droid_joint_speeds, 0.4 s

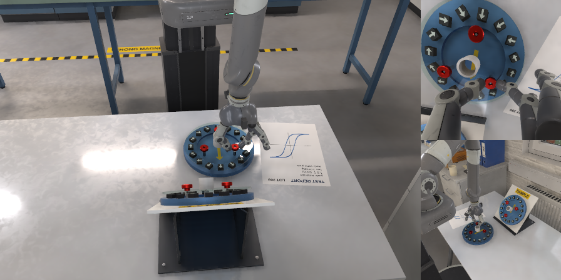R joints -11 56 2 132 14 -10 -91, 379 69 796, 0 0 -100, -6 100 0, 21, tips 0 -24 175, 30 99 175, 0 20 177, -30 97 175. Torso joints 900. Base. Camera 1176 -184 1600, -71 15 -69, 20 98 1

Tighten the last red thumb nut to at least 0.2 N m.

[0.00, 0.00, 0.00, 0.00, 0.00, 0.00, 0.00, 0.85, 0.000, -0.036, 0.011, 0.000, -0.001, 0.000, 0.000, 0.047, 0.015, 0.000, 0.000, 0.000, 0.000, 0.000, 0.000, 0.000]
